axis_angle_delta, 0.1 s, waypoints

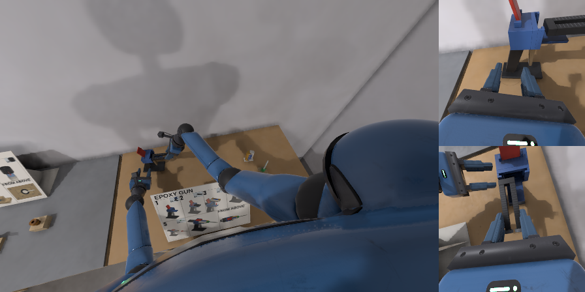R 627 56 160, 17 55 -82, 96 -28 0, 35. L 618 213 90, 90 -16 -41, -28 -92 -27, 42. Base. Camera 97 -28 905, 52 -22 -82, -39 -92 0

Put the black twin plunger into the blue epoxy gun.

right position: 0.0 0.0 0.0; gripper: 0.1
left position: 2.3 -0.6 -0.9; rotation: 0.44 -0.06 0.90 1.8; gripper: 4.4
base: 0.0 0.0 0.0
